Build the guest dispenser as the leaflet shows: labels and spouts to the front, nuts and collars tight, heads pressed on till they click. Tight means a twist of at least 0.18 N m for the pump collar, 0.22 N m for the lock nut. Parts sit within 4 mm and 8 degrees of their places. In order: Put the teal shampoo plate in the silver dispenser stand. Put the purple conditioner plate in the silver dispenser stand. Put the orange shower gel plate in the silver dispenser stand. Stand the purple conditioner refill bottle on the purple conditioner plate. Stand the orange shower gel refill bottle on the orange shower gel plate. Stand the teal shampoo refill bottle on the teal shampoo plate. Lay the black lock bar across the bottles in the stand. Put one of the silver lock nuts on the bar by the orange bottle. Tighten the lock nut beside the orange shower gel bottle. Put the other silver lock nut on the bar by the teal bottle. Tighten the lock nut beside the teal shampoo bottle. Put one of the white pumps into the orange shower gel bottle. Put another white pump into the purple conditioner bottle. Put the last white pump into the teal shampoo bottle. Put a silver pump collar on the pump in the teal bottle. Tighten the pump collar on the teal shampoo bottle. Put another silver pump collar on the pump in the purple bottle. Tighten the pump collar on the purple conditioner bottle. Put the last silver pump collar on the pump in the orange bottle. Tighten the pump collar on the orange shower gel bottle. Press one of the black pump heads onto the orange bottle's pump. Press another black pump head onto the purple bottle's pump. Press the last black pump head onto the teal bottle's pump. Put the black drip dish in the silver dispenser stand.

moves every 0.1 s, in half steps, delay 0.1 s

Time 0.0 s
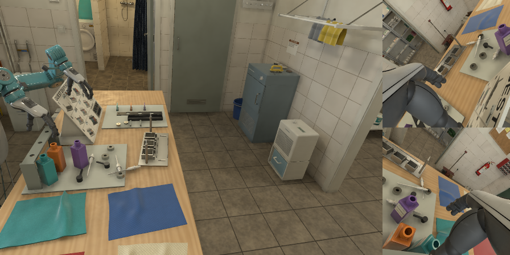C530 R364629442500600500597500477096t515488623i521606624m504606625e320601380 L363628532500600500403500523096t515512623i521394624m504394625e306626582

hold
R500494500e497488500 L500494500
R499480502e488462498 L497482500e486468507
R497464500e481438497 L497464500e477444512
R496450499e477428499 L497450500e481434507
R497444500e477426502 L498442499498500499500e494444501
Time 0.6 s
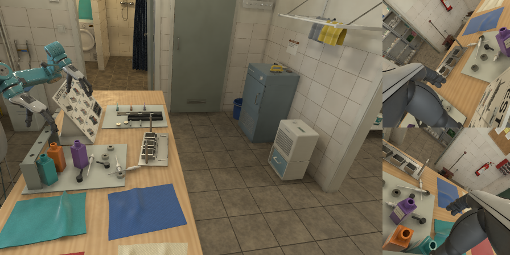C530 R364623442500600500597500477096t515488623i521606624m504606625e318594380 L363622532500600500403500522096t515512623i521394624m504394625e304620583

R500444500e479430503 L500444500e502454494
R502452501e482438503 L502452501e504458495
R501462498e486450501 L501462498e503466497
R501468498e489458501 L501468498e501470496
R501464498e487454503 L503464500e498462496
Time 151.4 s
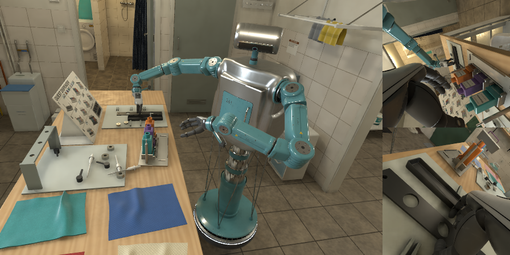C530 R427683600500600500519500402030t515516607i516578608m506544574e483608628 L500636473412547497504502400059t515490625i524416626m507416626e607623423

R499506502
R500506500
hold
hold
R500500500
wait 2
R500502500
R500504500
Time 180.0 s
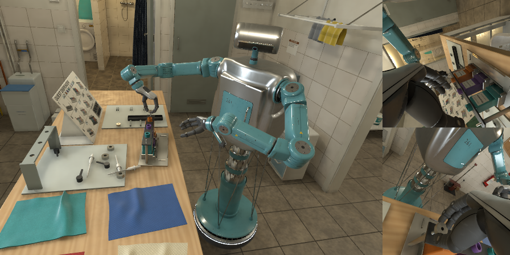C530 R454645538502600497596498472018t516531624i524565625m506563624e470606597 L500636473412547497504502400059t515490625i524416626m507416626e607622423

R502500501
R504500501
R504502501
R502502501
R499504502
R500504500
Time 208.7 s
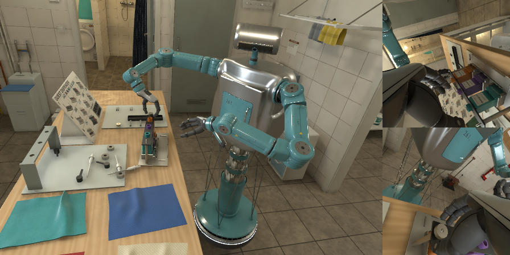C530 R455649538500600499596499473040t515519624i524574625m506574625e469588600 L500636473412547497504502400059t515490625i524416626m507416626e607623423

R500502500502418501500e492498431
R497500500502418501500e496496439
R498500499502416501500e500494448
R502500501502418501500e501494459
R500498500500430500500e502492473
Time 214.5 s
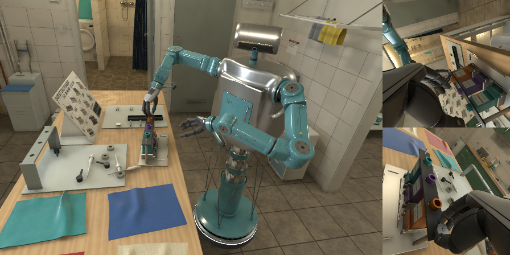C530 R455649538500600500435500424015t514531624i524561625m505561625e481589628 L500636473412547497504502400059t515490625i524416626m507416626e607623423

R501498498502568501500
R501498498503568500500
R501498498503566500500
R503498500502566501500
R503500500502568501500e472484430
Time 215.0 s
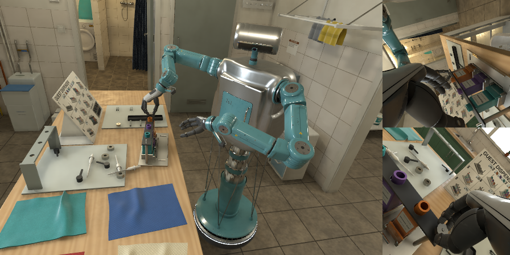C530 R455649538501600499403500475015t514531624i524561625m505561625e475586617 L500636473412547497504502400059t515490625i524416626m507416626e607623423

R500500500503568500500t506523492i497486495e475484427
R500500500503568500500
R500500500503568500500
R500500500503566500500
R500500500503566500500
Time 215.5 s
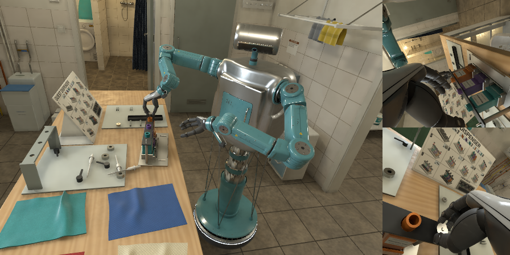C530 R455649538500600499407501536015t516531624i524561625m505561625e469584600 L500636473412547497504502400059t515490625i524416626m507416626e607623423

R501500498503566500500e493494442
R501500498502556501500e497484451
R500500500502542501500t502523492e500486466 Le501496498
R500500500500524500500
R500500500501510498500
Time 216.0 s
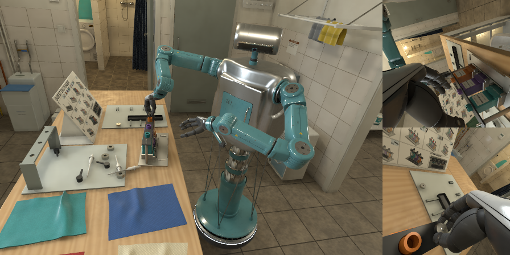C530 R455649538500600500437500578015t517531624i524562625m505560625e468582588 L500636473412547497504502400059t515490625i524416626m507416626e607623423

Rt503521492
Rt502515495i498489496m501493497
Rt502517494i498488496m501492496
Rt501510497i498493498m500495498
Rt500502500i499499500m499499500
Rt500499500i499501500m499500500
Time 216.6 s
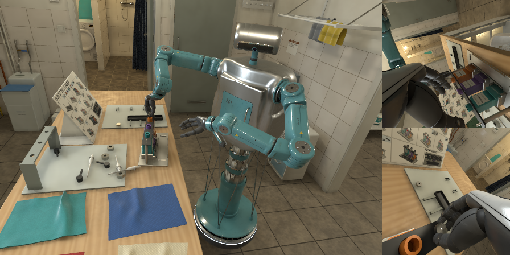C530 R455649538500600500440500580017t516530624i524562626m505561625e468582587 L500636473412547497504502400059t515490625i524416626m507416626e607622423

Rt500499500i500501500m500501500
Rt500499500i500502500m500502500
Rt500498500i500502500m500503500
Rt500493500i500508500m500509500
Rt500491500i499511499m501511500
Rt499494500i499508499m501508500
Ri500503500
hold
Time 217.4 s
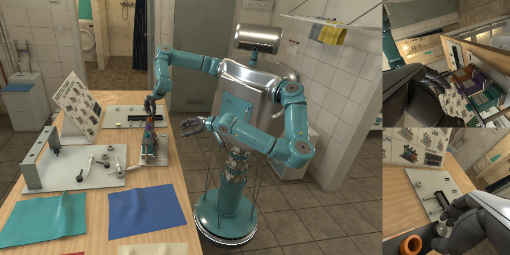C530 R455649538500600500440500580037t516521624i524574625m506573625e468582587 L500636473412547497504502400059t515490625i524416626m507416626e607622423

hold
R500500500500492500500
R500500500500476500500
R500500500500452500500
R500500500499428502500
R500500500499412502500e510492569
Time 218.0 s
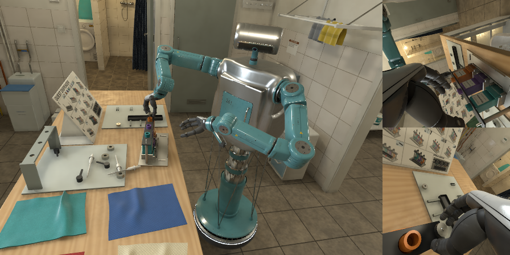C530 R455649538500600500427500568038t515520624i524573626m506573625e468582590 L500636473412547497504502400059t515490625i524416626m507416626e607622423

R500500500500406500500e516494581
R502500501500406500500e522506592
R502500501500406500500e530516598
R499500502500404500500e536520598
R499500502498404499500
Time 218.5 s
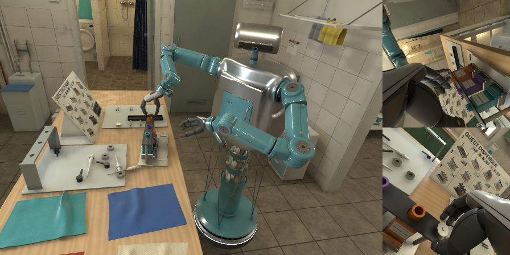C530 R455649538500600500400500491038t515520624i524573626m506573625e472582611 L500636473412547497504502400059t515490625i524416626m507416626e607622423

R499500502498406499500
R499500502498408499500
R499500502498410499500
R497500500498414499500
R497498500498420499500
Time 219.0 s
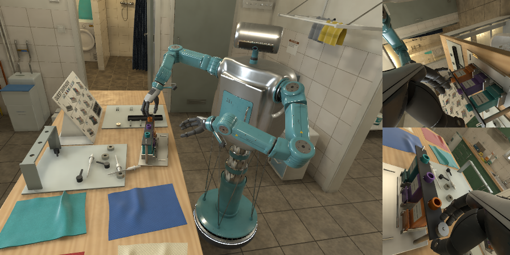C530 R455650539500600501441501419038t515520624i524573626m506573625e482588629 L500636473412547497504502400059t515490625i524416626m507416626e607622423

R498498499500422500500
R498498499500420500500e484504479
R498500499500416500500
R501500498500410500500
R501498498498406499500
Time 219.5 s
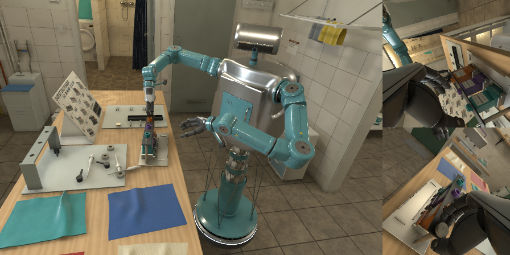C530 R455650539500600501511501401038t515520624i524573626m506573625e479588625 L500636473412547497504502400059t515490625i524416626m507416626e607623423

R501500498498404499500
R500500497500404500500
R500502497500404500500
R501502498500404500500e474496410
R500502500502404501500e481494411
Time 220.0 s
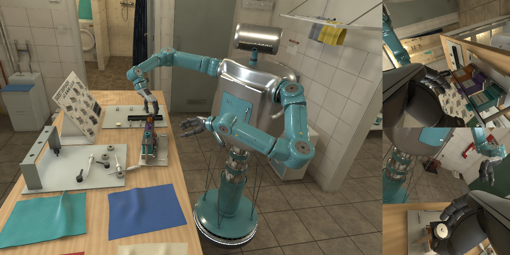C530 R455649538500600499583499444038t515520624i524573626m506573625e470589606 L500636473412547497504502400059t515490625i524416626m507416626e607622423

R500500500502404501500e487490413
R501502498502404501500e491490420
R500500500502404504500e495490431
R497498500502404504500e501490443
R499498502502412501500e502490457
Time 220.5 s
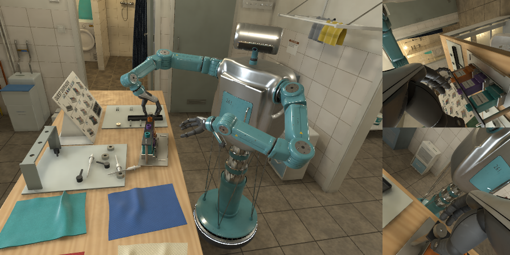C530 R455649538500600499596500527038t515520624i524573626m506573625e467587586 L500636473412547497504502400059t515490625i524416626m507416626e607622423

R500502503502432501500e500494472
R499500502502456501500
R497498500502478501500
hold
hold
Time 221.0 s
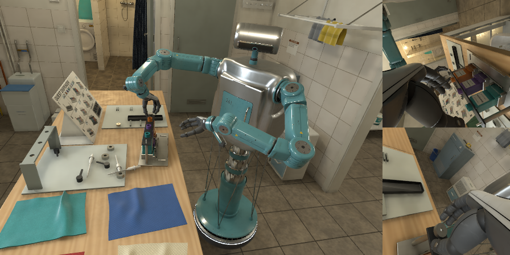C530 R455649538500600500569500573038t515520624i524573626m506573625e467585579 L500636473412547497504502400059t515490625i524416626m507416626e607622423

hold
Rt500506500i500494500m500495500
hold
Ri500494500m500495500
Rt500504500i500494500m500495500
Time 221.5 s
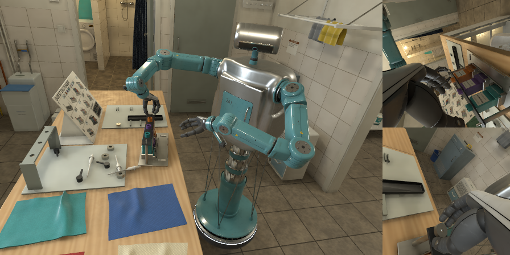C530 R455649538500600500568500573029t515525624i524568626m506569625e467585579 L500636473412547497504502400059t515490625i524416626m507416626e607622423

Rt500504500i500494500m500495500
Rt500504500i500494500m500495500
Rt500499500i500494500m500495500
Ri499498500m501495500
Rt500504499i499496499m500499499
Rt501516496i498493497m500495497
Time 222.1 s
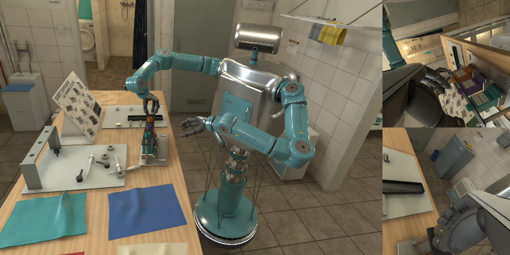C530 R455649538500600500569500573021t515526624i524562626m507562626e467585579 L500636473412547497504502400059t515490625i524416626m507416626e607622423

Rt502525493i498488496m499492496
Ri498488496m500491496
Rt502523493i498487496m500490496
R503500500500502500500t502523492i498486495m500489495
R503500500500512500500
R502500501498526499500t502524491
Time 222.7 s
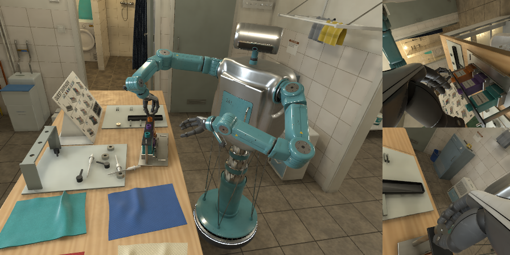C530 R454649538500600500569500572017t516530624i525561626m507562625e467585579 L500636473412547497504502400059t515490625i524416626m507416626e607622423

R502500501498544499500t502525490m499488495
R502500501500558500500i496487495
R501500498500566500500e500502528
R501500498500566500500e500498534
R501500498500566500500e501500540
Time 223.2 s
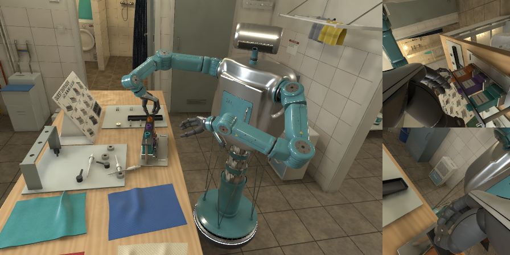C530 R454649538500600500593500538016t514530624i524560625m507562625e467587584 L500636473412547497504502400059t515490625i524416626m507416626e607622423

R500500497500566500500e503504547
R498500499498566499500e506502552
R500500500497566500500
R501500498499566502500
R501500498500566500500
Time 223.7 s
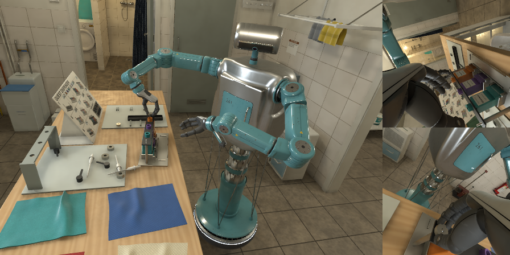C530 R455649538500600500598500478016t514530624i524560625m507562625e468587596 L500636473412547497504502400059t515490625i524416626m507416626e607622423

R500500497500568500500
R500500497500568500500e518496559
R498500499498566499500t504526491e521494556
R500500500498566499500
R500500500500566500500
